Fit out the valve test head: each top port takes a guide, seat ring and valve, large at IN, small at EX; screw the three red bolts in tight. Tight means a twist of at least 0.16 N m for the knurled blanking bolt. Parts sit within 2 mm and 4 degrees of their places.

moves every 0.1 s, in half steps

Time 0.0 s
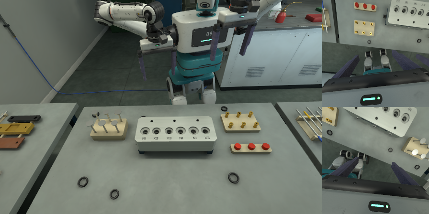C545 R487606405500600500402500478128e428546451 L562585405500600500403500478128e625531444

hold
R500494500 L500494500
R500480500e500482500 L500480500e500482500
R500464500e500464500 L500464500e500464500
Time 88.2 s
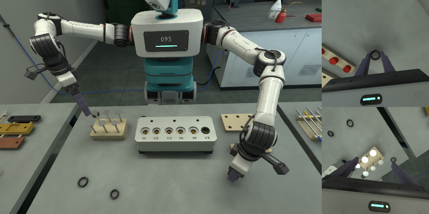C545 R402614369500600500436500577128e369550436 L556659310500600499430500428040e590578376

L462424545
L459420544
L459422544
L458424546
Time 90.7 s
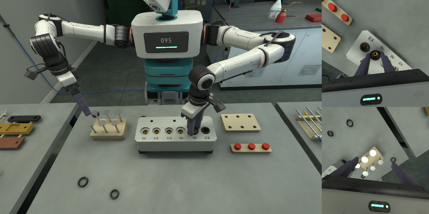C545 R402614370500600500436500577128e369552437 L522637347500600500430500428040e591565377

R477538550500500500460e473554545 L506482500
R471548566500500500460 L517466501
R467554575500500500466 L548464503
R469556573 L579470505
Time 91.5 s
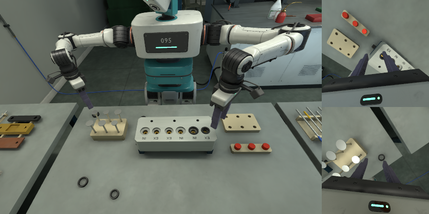C545 R390639397501600500436501577058e362581467 L548625348500600500430499428055e611563390

R481586539 L599474506e555498556
R487584533 L598472504e548500554
R490568522e506500524 L598472504e542504553
R495548510e501492510 L599472503e538506552
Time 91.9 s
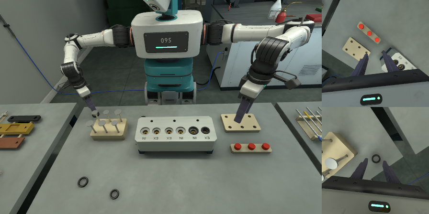C545 R387657404501600500436500577058e364585476 L570619349499600500430499428055e622563403

R498524504 L600474504e533506549
L598472504
L596474506
R500500500 L592476504
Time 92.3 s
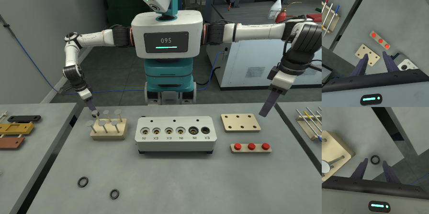C545 R386660405500600500436500577058e364584477 L589614350499600500430499428055e628565413

L569492503
L541508501
L518510500
L506504500
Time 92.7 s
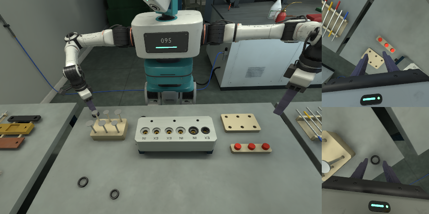C545 R386660405500600500436500577058e364584477 L602613351500600500430500428055e631567417

hold
hold
hold
hold
R500512500
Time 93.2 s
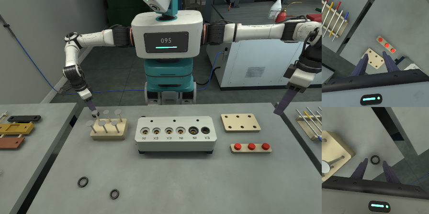C545 R386660405500600500436500577058e364584476 L602613351500600500430500428055e631567417

R501524499e496486493
R500528500
R500526500
R500516500 L500500500
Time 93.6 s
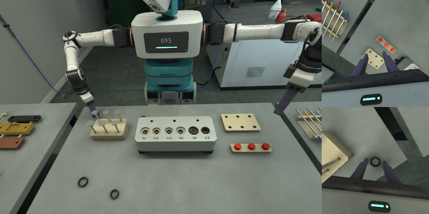C545 R386665405500600500436500577058e364582475 L602613351500600500430500428055e631567417

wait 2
R500498500500500500460
R500500500500500500460
R500500500500500500460
hold
